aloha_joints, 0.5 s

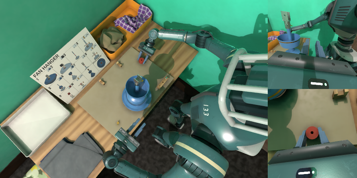R joints 51 33 -62 55 101 -68 -85, 546 -180 30, 0 62 -78, 100 0 0, 39. L joints -6 31 22 117 130 -98 -69, 293 219 304, -9 -100 0, -99 9 -13, 22. Torso joints 434. Base. Camera 280 296 1059, 17 -25 -95, -82 -58 0
[-0.104, 0.543, 0.392, 2.036, 2.272, -1.710, -1.201, 0.20, 0.895, 0.573, -1.087, 0.965, 1.758, -1.179, -1.480, 0.35, 0.434, 0.000, 0.000, 0.000]

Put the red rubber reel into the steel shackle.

[-0.105, 0.543, 0.392, 2.036, 2.272, -1.710, -1.201, 0.20, 0.910, 0.599, -1.084, 1.017, 1.758, -1.194, -1.068, 0.00, 0.434, 0.000, 0.000, 0.000]
